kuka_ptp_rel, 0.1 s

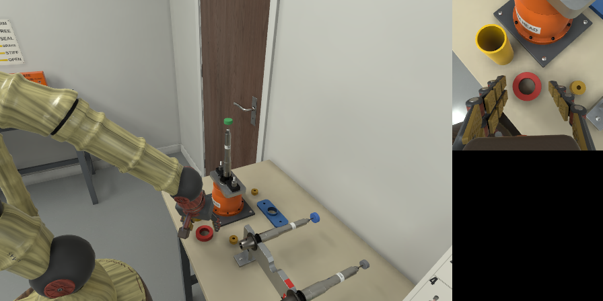R joints 10 -28 37 127 37 34 -83, 401 30 878, 31 29 -91, 69 -72 0, 72. Torso joints 55. Camera 130 -501 1506, 47 72 -51, 84 -54 2

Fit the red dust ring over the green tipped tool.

PTP_REL {A1 -0.09, A2 0.03, A3 0.48, A4 0.01, A5 0.45, A6 -0.45, A7 -0.47}
